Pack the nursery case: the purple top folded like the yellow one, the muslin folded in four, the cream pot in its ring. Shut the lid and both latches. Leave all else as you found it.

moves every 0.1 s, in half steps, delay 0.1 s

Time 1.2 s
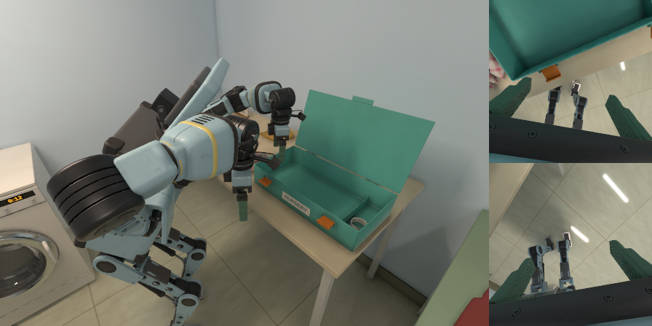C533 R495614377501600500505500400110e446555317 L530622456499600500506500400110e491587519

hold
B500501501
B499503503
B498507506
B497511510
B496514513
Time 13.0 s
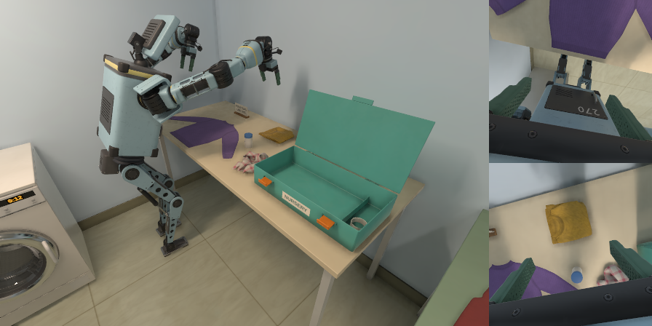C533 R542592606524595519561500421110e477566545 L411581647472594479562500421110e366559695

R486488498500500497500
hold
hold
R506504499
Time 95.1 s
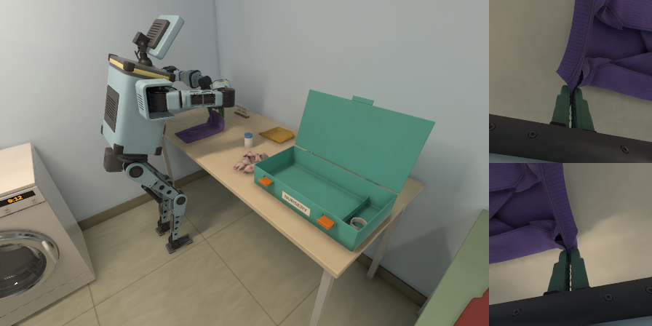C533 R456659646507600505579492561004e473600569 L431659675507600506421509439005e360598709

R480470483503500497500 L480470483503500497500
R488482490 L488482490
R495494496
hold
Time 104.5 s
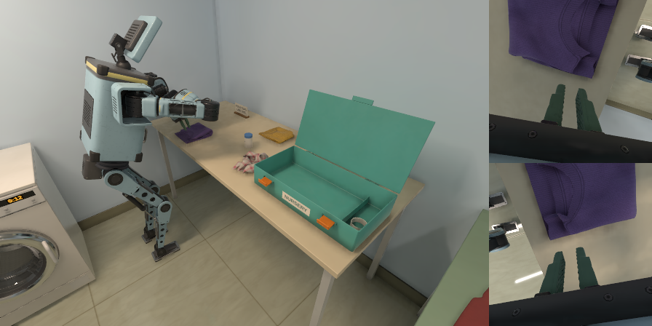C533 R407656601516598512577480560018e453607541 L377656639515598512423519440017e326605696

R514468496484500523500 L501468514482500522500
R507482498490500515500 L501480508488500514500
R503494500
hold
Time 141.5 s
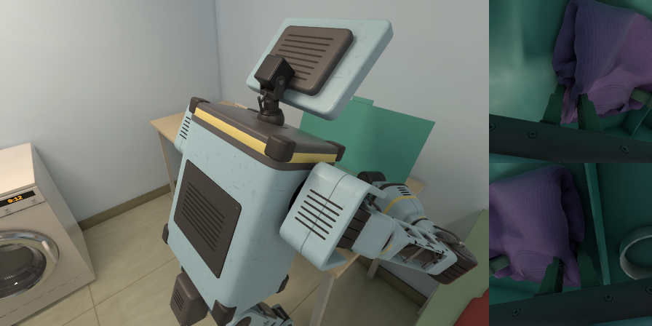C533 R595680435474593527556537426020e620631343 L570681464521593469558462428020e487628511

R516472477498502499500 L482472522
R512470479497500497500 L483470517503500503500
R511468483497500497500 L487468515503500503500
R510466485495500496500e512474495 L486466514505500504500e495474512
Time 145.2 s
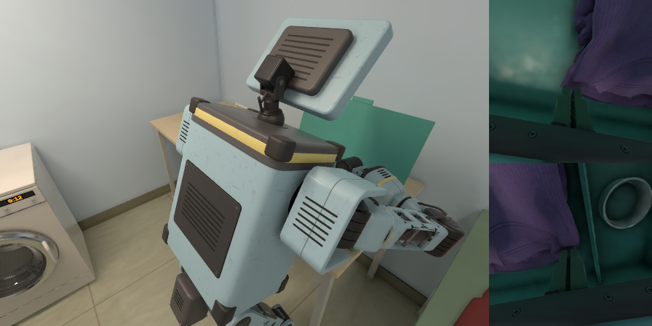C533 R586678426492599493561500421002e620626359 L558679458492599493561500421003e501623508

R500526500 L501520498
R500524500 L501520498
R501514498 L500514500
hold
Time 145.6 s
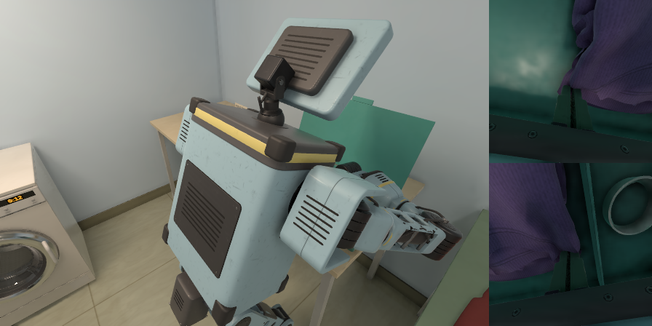C533 R586682426492599493561500421002e619628358 L558683457492599493561500421003e501625508

R500502500
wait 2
R500500500
hold
R500502500 L500502500
hold
L500504500
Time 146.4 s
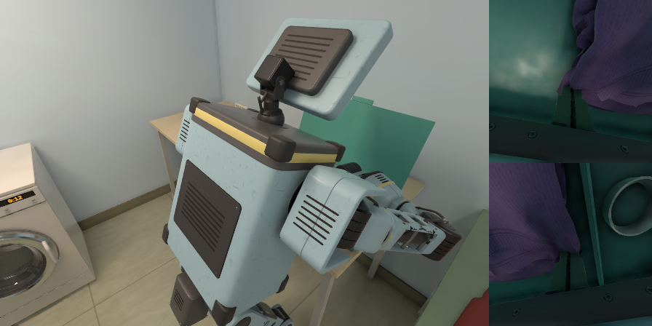C533 R586682426492599493561500421002e619628358 L558683457492599494561500421003e501625508

R500502500 L500504500
R500504500 L500504500
hold
hold
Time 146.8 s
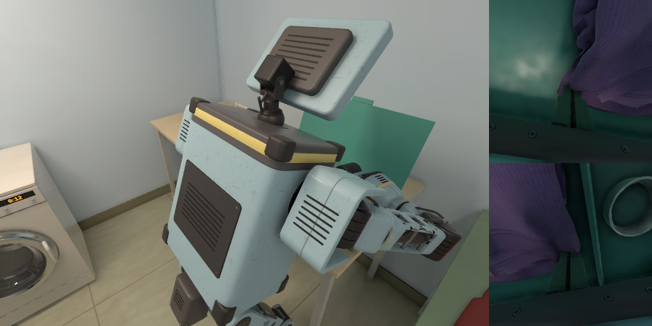C533 R586682426492599493561500421002e619628358 L558684457492599494561500421003e501625507

hold
R497502497 L498502499
R494502495 L495502496
R491502492 L491504495
R491502492 L491504495
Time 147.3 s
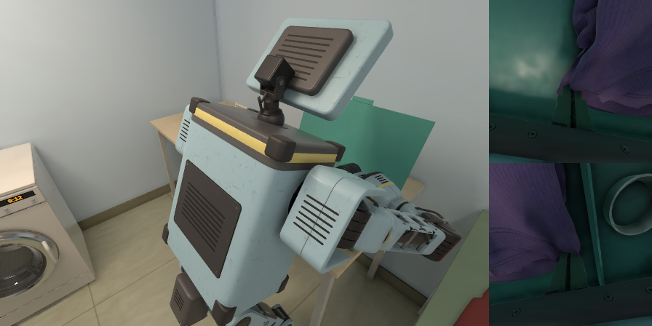C533 R585682426492599494561500421002e619629358 L557684457492599494561500421003e500626507

R491502492 L491502495
R491502492 L491502495
R489500491 L491502495
R489500491 L491502495
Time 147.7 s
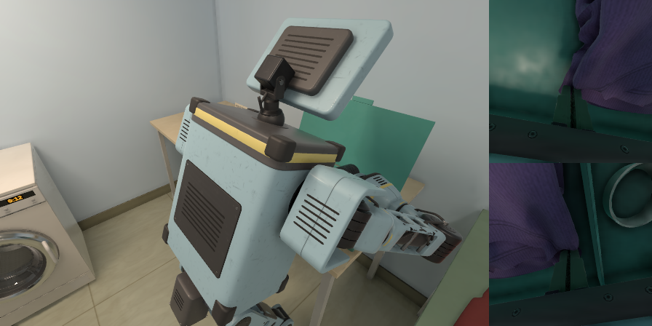C533 R583682424492599494561500421002e619629357 L555684456492599494561500421003e500626508

R491502492 L491502495
R491502492 L492502494
R492502494498500499500 L494504495
hold
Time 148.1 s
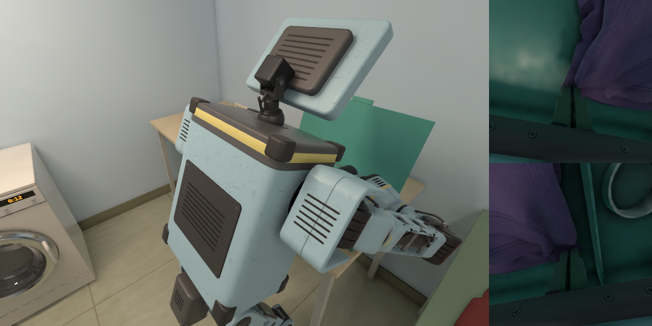C533 R581683422492599493561500421002e619630356 L554684455492600494561500421003e499626508

hold
hold
hold
R500482500 L497484500500502503500
R500464500502500501500 L497464500
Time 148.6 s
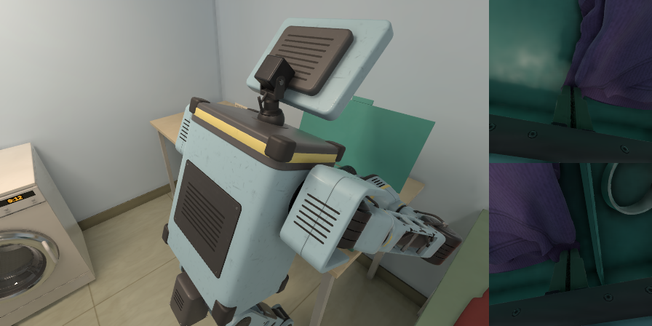C533 R581681422492599493561499421002e619629356 L553683455491599494561500421003e499626508

R500456500 L500454500499500502500
R501458498 L500454503
R507452501 L497450513500504500500
R514448502 L494446526501508498500
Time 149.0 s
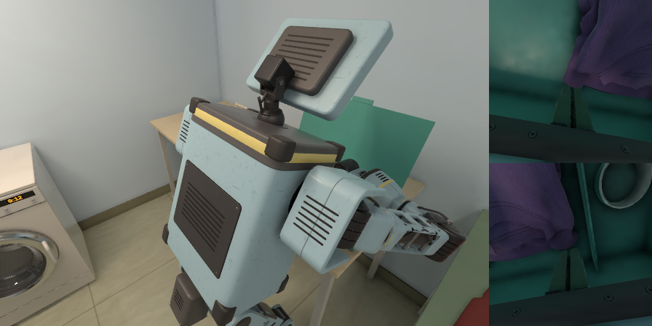C533 R581673422492599494561500421002e621625357 L553674456491599493561500420003e500621510

R517444501501500498500 L493444533501508498500
R517444501e517452501 L494444532501510498500
R517444501501500498500e520440501 L493444530500510500500
R517446501e516450500 L492444532500508500500
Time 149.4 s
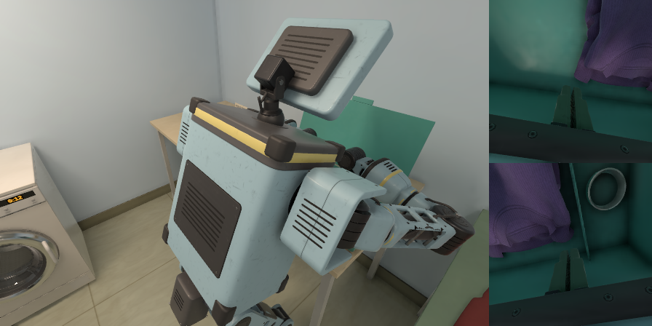C533 R585658422493600495561500421002e624616357 L552660463492600495554500416003e496614514

R516446500e513458500 L493444533501508498500
R518444500501500498500e514446499 L493444530501510498500e486450517
R518444500e513446497 L493444530501510498500e483438517
R516448500e508450496 L494448529501508498500e484450513
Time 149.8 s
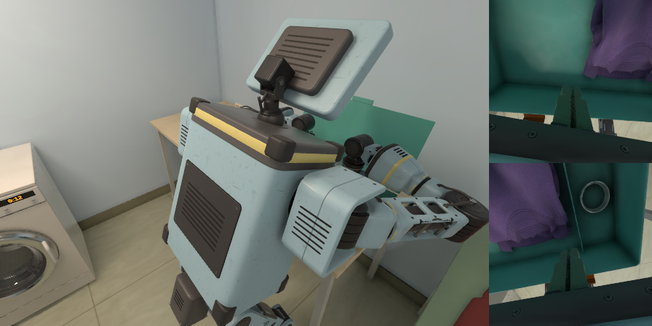C533 R589646422494600496561501421002e627605357 L550647470493600496548500412003e493603518

R510468501e504468498 L496470517
L499490507
hold
L500500500
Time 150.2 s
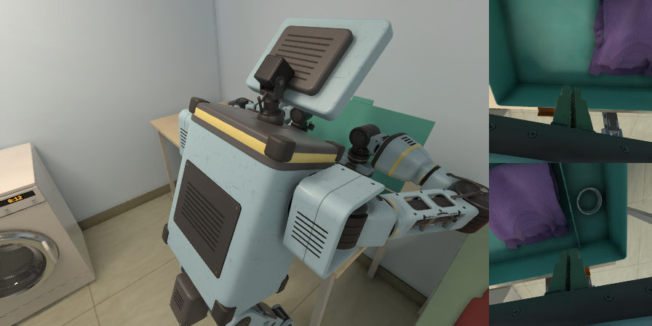C533 R590642422494600496561500421002e628601356 L550643473493600497547500412003e491600518

R500504503501500498500 L503504500
R505522512 L519522495501496498500
R513542521503500497500 L536542491501494498500
R518550528503500497500 L543550489501492498500
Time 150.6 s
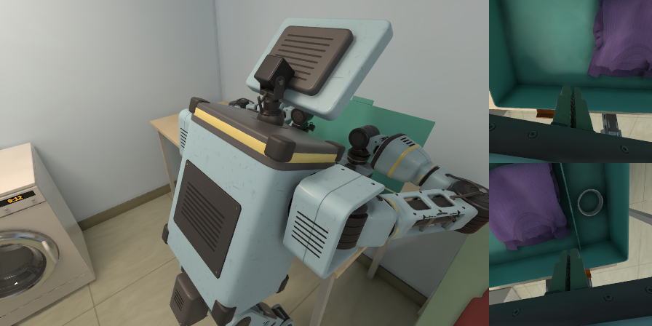C533 R591645424495600496562500421002e627603357 L552646472494600497548500412003e494603517

R518550528503500497500 L543550489503490497500
R518550528503500497500 L543550489504490495500
R517550527503500497500 L543550489502490494500
R517550527504500495500 L543550489501492496500
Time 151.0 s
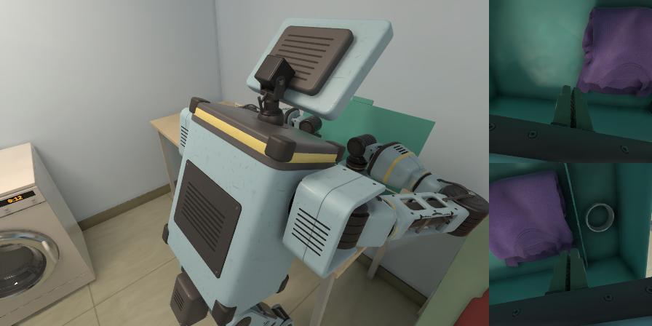C533 R596658431497600498562500421002e626608360 L563659469497600498555501417003e501609513

R518552528 L543550489503492497500
R518550528503500497500 L543550489503490497500
R515550526503500497500e493516515 L539550491501492496500
R508546515503500497500 L524546494501496496500
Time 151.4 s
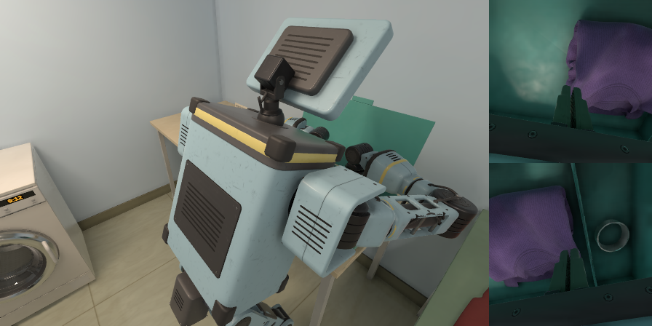C533 R600669437500600500562500421002e624613363 L573670467499600500560501420003e508615508

R503542505 L507542498e504514493
R500542500 L500540500
R498540499 L500540500
R500526500 L500528500
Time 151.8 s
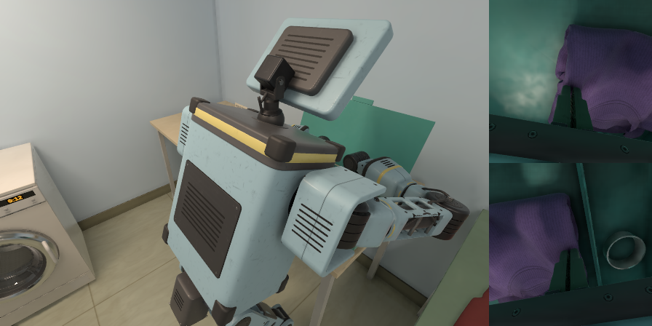C533 R600678437500600500562500421002e622617364 L573678467499600500561500421003e508618507

hold
hold
hold
hold
R500504500 L500504500
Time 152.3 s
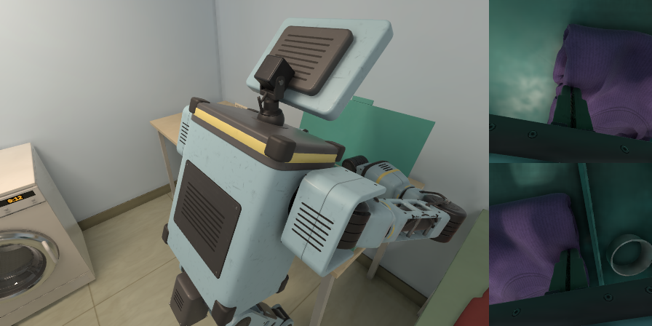C533 R600680437500600500562500421002e622618364 L574681467500600500561500421003e508619506

hold
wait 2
R500504500 L500502500
hold
hold
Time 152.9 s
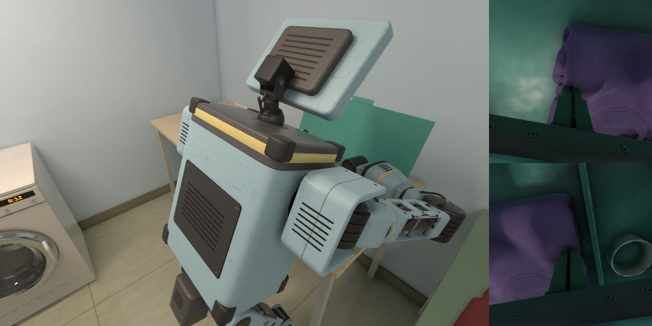C533 R600680437500600500561500421002e622618364 L573681467500600500561500421003e508619506

hold
hold
R501478498 L500478503
R501452498 L500452503500498500500
R500440500 L502440501
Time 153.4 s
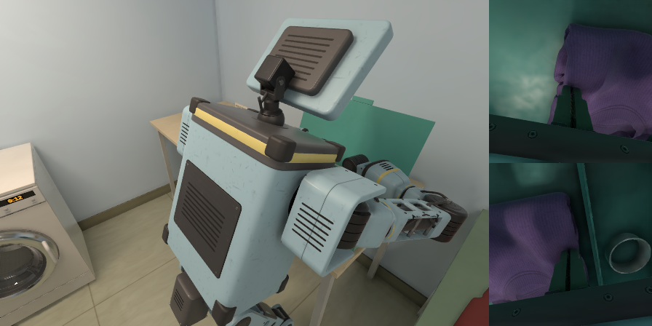C533 R600673437500600500562500421002e623616363 L573674467500600500561500421003e508617507

R498442499499502502500 L497442503
R493446489497502503500 L481446507499504502500
R487450479497500503500 L463448513497508503500
R483450473497500503500 L455450517497508503500
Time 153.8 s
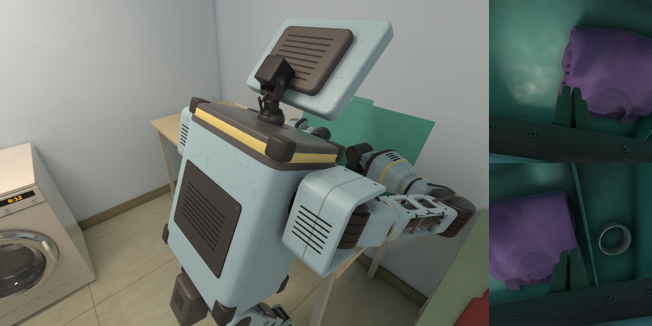C533 R598663435499600499561500421002e625611362 L569664469499600499559500419003e505612511

R482450472496500502500e509472489 L455450517497508503500e464468525
R483450473496500502500e509470489 L455452517499510504500
R483450473497500503500 L453452518499510504500
R483452473497500503500 L452452517499508504500
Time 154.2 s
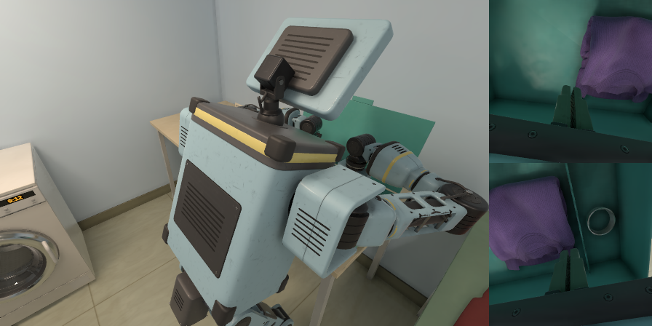C533 R595652429497600498561500421002e626605359 L559653473497600498553500415003e497605516

R483452473496500505500 L455450517497508503500
R482450475 L455452517496510505500
R484454476497500503500 L458454517499508504500
R492472485 L474472509500506503500
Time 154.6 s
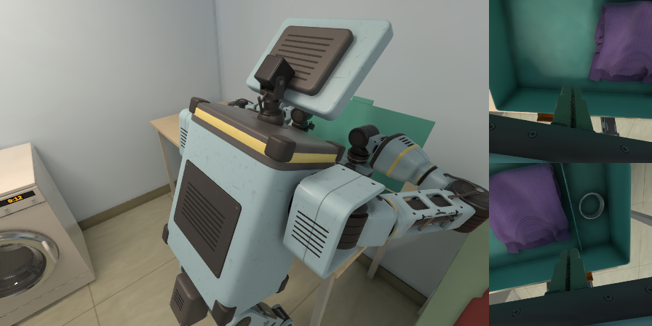C533 R590640423495600496561500421002e627601357 L548641477494600497547500412003e489600519

L492492504499502502500
L500500500
R500500500
hold
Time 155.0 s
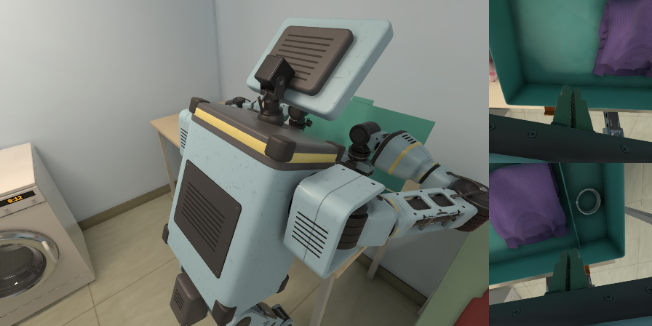C533 R590640422495600495561500421002e628600357 L548641477494600496547500412003e488600519

B500501500
B500504500
B499507500
B499509500
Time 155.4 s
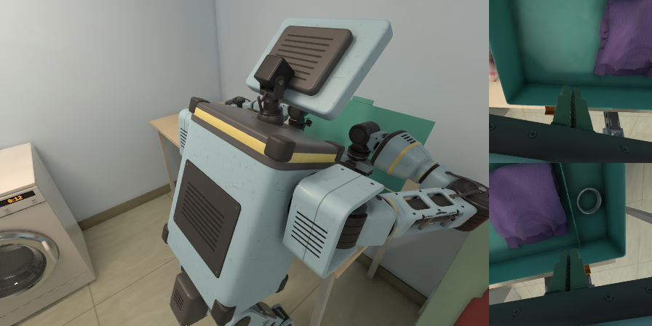C533 R589640424494600496561500421002e627600358 L547641478494600496547500412003e487600520

B499511500
B499514500
B499517499
B499519499
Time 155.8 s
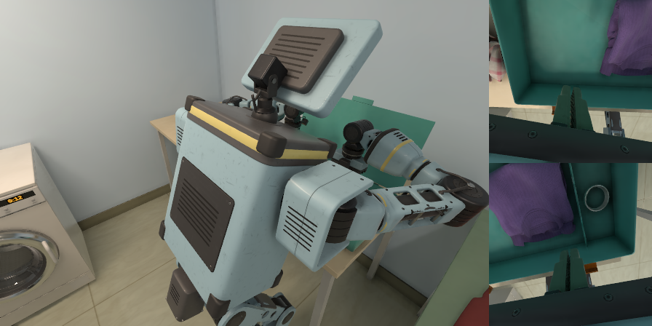C533 R585640427494600496561500421002e622600363 L543641482494600497547500412003e483600525

B498521500
B498523500
B498525499
B498527499
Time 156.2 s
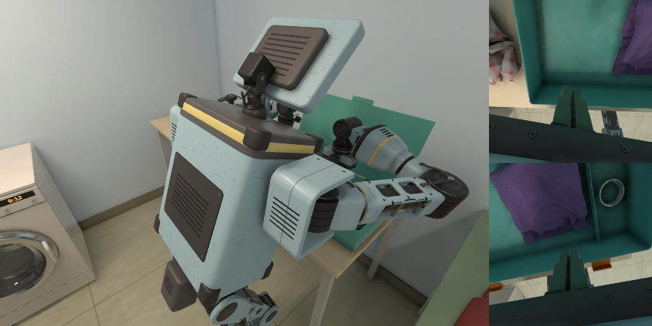C533 R577640436495600496561500421002e615600370 L535641490494600497547500412003e476600532

B497529500
B497531500
B497533499
B498534499
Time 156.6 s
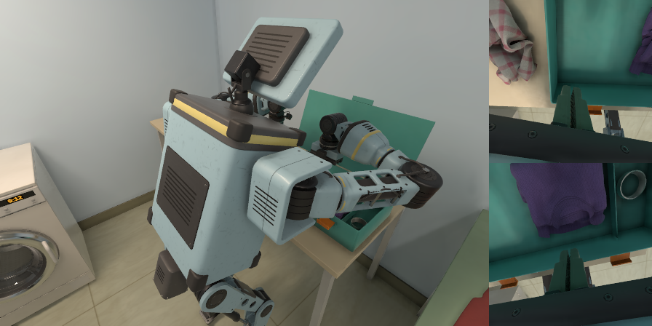C533 R569640444495600496561500420002e606600379 L527641499494600497547500412003e467600542

B497535499
B497536499
B497537499
B497538500
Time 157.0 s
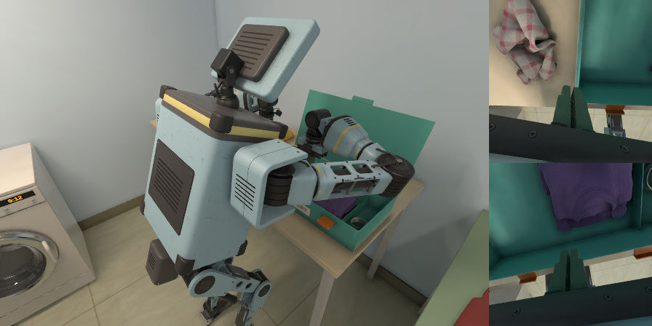C533 R558640456495600496560500420002e595600391 L516641511494600497546500411003e456600554

B497538500
B497539499
B497540499
B497540499
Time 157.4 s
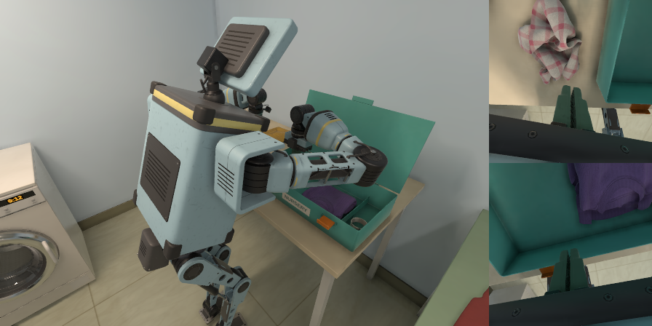C533 R545640470495600496560500420002e583600403 L503641525494600497546500411003e445600567

B497539499
B496539499
B496538500
B497538500
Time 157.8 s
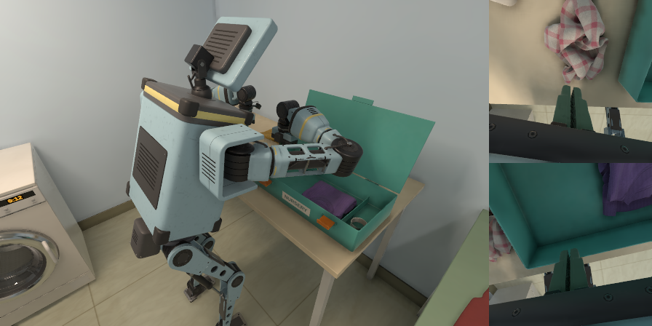C533 R535640481494600496560500420002e571600416 L493641536494600496546500411003e433600579

B497537499
B497537499
B497536499
B497534499
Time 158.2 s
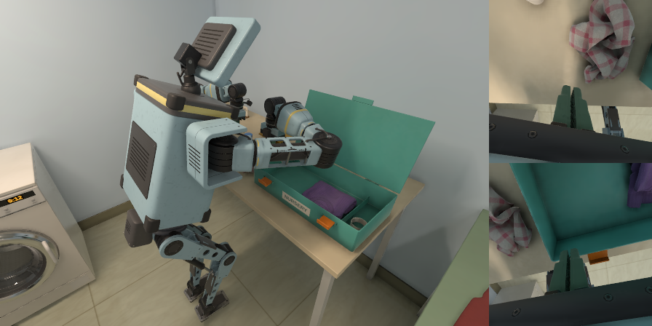C533 R524640493495600496560500420002e560600427 L482641548494600497546500411003e422600591

B498532500
B498531500
B498530499
B497528499
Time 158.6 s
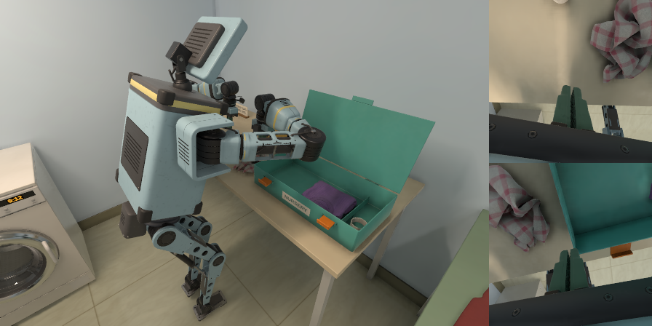C533 R513640504494600496560500420002e551600437 L472641559494600496546500411003e413600602

B497526500
B498523500
B499521499
B499519499
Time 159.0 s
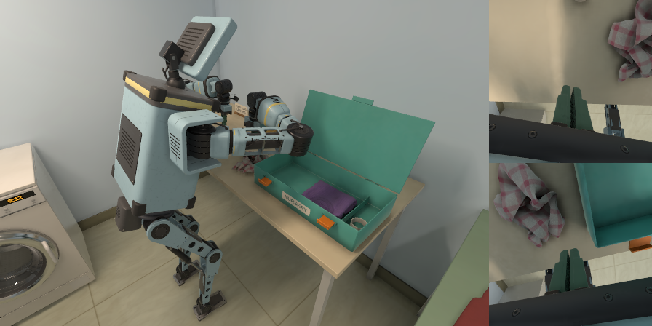C533 R506640511495600496560500420002e543600445 L465641567494600497546500411003e406600609

B499517500
B498515500
B499512500
B499510500
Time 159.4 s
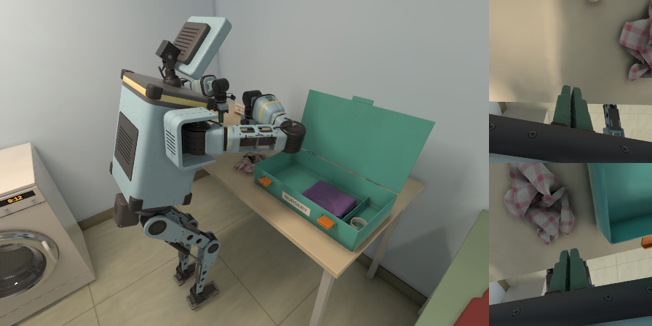C533 R502640516495600496560500420002e539600450 L461641571494600496546500411003e402600614

B499507500
B500504500
hold
hold
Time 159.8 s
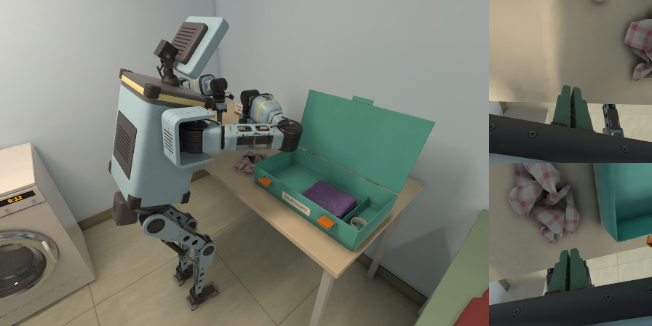C533 R501640517495600496560500420002e537600452 L460641572494600496546500411003e400600616

R512502492501488498540e503486487 L523502482501512498540
R521504487504474498540e506476474 L545504465501524496540
R526506485504470498540e506484471 L553506458501528496540
R526508485504470498540e505496473 L553506458501526496540
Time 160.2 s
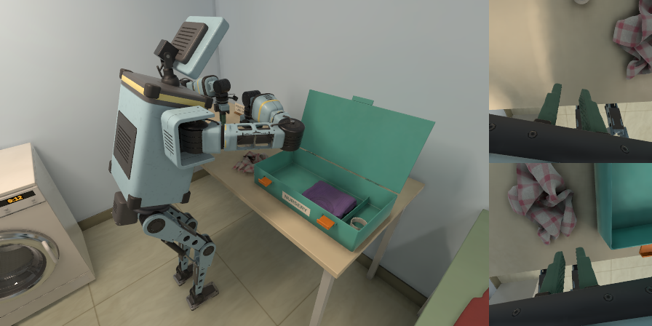C533 R505641515496600497571500430032e538597447 L468642566495600498532499405042e410600613

R526504485504470498540 L552504460501526496540
R524504484503470497540 L552504460501528496540
R526506485504472495540 L552504460502528494539
R524506486504474498534 L549506463502526494500
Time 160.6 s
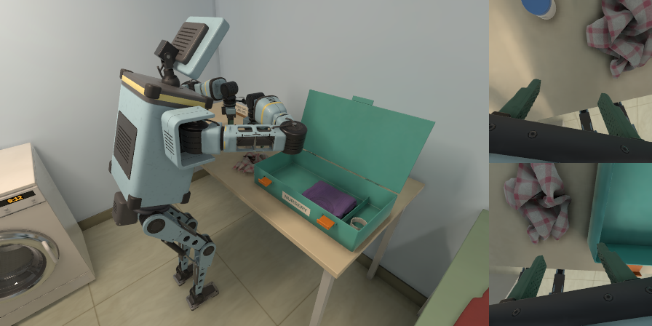C533 R511642511499600499585500448090e539597441 L479642557498600500512500401099e422601606

R512502492503482500500 L530504476500516497500
R504500498
hold
L499500502501500498500
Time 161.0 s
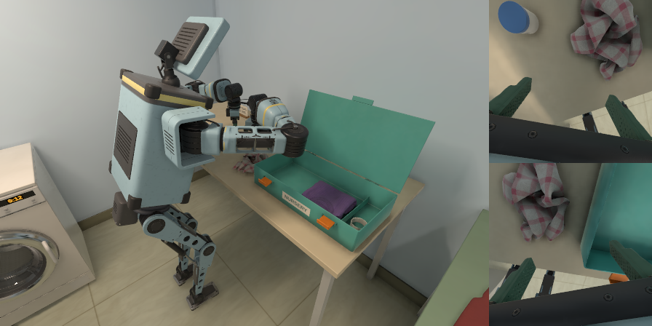C533 R512642510500600500589500455110e539598438 L483643554500600500505500400109e426601604

hold
hold
R490502497500492500460 L500508500494488495460
R481504492500484500460 L501518498486474488460
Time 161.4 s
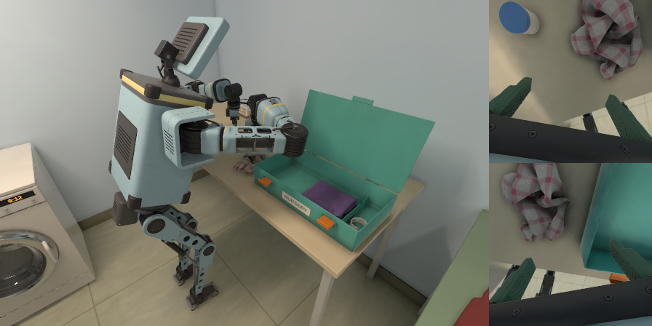C533 R512642510500600500590500457110e539598439 L483644554502600498508498400102e425602605

R478504492500482500460 L498522499485470487460
R478504492500482500460 L500520497485470487460
R478504492500482500469 L501518496485472487472
R481504492500482500500 L501520498485472487500e463522513
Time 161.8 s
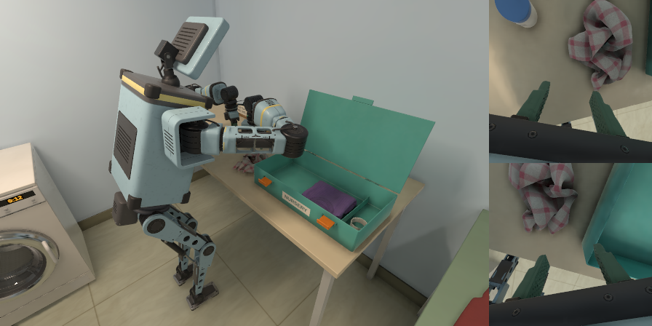C533 R507643508500600500595500470052e539599439 L483648553513598488530485406046e418608608

R481504492500482500500 L501520498485470487500e463522513
R478504492500482500500 L501518498485470487500
R478504492500482500500 L501520498485472487500
R479502491500482500500 L500518500485472487500
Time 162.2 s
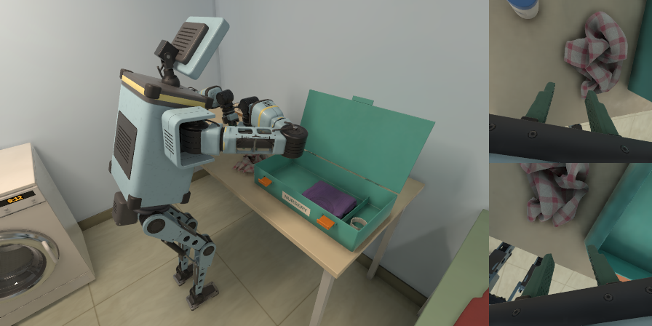C533 R502644507500600500599500483050e539599439 L484652553526595481548471417046e410614610

R479504491500482500500 L500518500485472487500
R479504491500482500500 L501518498483470486500
R479504491499482502500 L501518498483470486500
R478504492499482502500 L502518501486472486500
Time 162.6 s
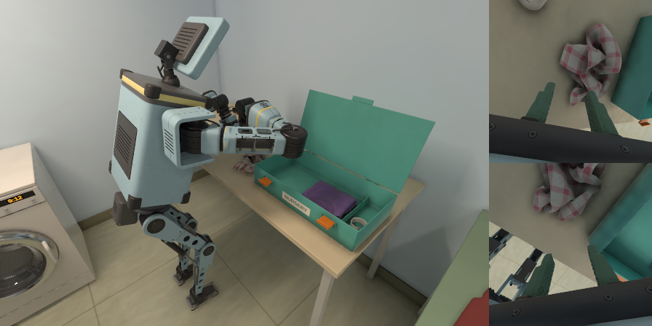C533 R498645505500600500600500497050e539600440 L484656553540589477561456434046e401620611

R478506492500480500500 L502518501486472486500
R478506492500480500500 L502518501485470487500
R481504492500482500500 L502518501485470487500
R481502492500482500500 L502518501485472487500e465524495
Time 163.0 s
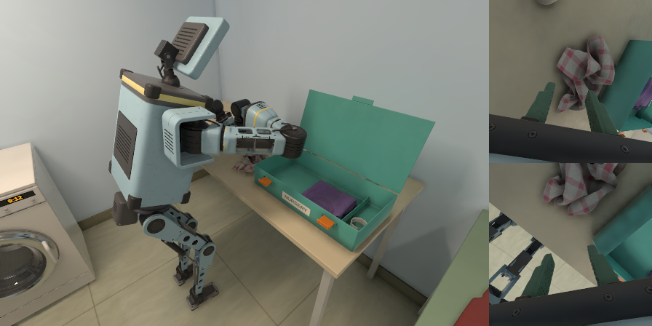C533 R492646503500600500599500513050e539601441 L484661553555581478569442457046e393627610

R479504491500482500500 L500518500485472487500
R478504492500482500500 L500518503485470487500
R478504492500482500500 L500518503486470486500
R481504492500482500500 L500516503487472487500
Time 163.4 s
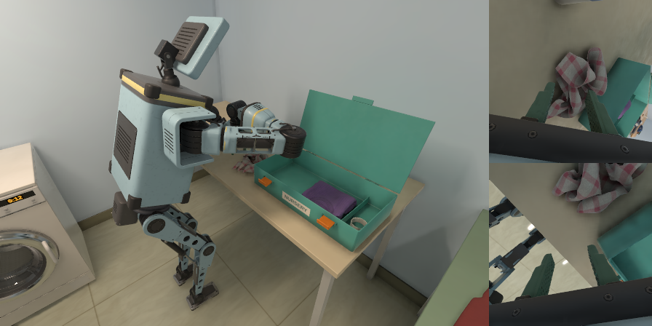C533 R488647501500600500597500526050e538601443 L484664554565574482570432477046e386634607

L499510502491484492500
hold
R500500500
hold
hold
